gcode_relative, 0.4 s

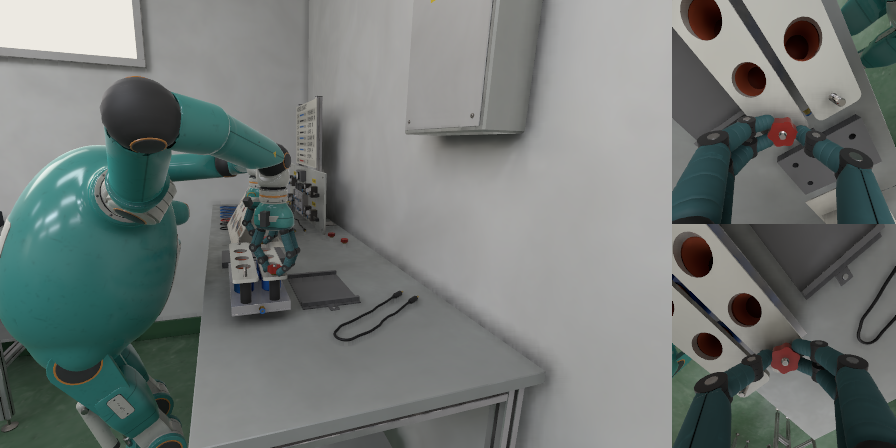R 279 -381 121, 0 1 -100, 57 -82 0, 20, tips 0 -20 145, 12 17 146, -12 19 146. L 356 -137 122, 1 1 -100, -58 81 0, 20, tips 0 19 145, 12 -19 146, -12 -18 146. Base. Camera -48 -1065 390, 57 79 -22, 81 -58 2

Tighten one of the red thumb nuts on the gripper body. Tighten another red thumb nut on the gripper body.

T1 G91 G1 X0.0 Y0.0 Z0.0 A0.0 B0.0 C0.0 S5.6
T2 G91 G1 X-0.5 Y-0.5 Z0.1 A0.2 B0.1 C-9.3 S5.0
